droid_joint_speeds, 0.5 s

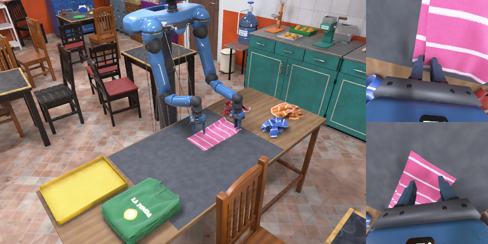R joints -1 10 102 0 -104 -129, 516 -207 894, 13 0 -99, -76 -64 -10, 56. L joints -12 21 72 -1 -87 104, 579 117 817, 10 0 -99, -99 -3 -10, 22. Torso joints 720. Base. Camera 1609 -1225 1981, -65 52 -56, 65 76 -3

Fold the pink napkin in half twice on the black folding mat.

[0.00, 0.00, 0.00, 0.00, 0.00, 0.00, 0.40, -0.01, -0.05, 0.07, 0.00, -0.02, 0.00, 0.89, 0.000, 0.000, 0.000, 0.000]
